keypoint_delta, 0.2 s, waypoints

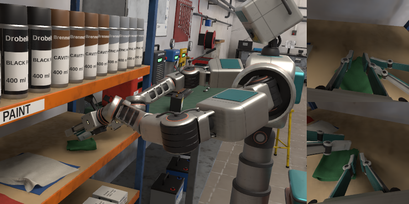R -255 480 1330, -80 51 -33, -42 -7 91, 13. L -280 445 1275, -70 53 48, 56 0 83, 28. Camera 1424, 2 23 97, 100 -9 0

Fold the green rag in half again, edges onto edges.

R500502500502502496498501504 L500500499500500501501501501
